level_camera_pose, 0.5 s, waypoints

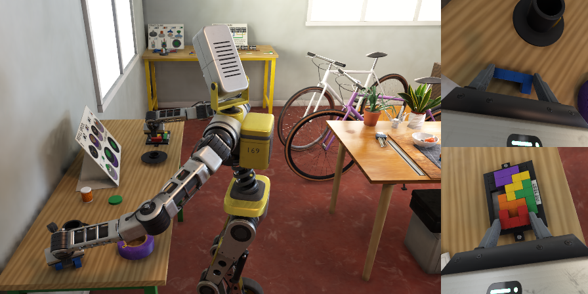R -366 908 1913, -3 81 59, 100 0 4, 60. L -528 924 960, -27 81 52, 89 0 46, 80. Base. Camera 951, 0 45 89, 100 0 0
R409727728497581559600500504060 L368731490473581552589500546080 B500500500

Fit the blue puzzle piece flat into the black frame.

R409730728497581559600500505050 L368731490472581552588500547071
